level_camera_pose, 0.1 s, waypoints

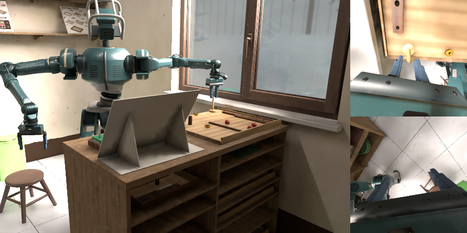R -749 561 1492, 0 100 0, -99 0 -14, 110. L 263 348 1940, 0 100 0, -84 0 -54, 31. Base. Camera 1244, 0 25 97, 100 -2 0
R313640623500600500401500486110 L566587735500600500416500446031 B500500500

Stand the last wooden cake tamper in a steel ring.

L565592735500600500416500446027
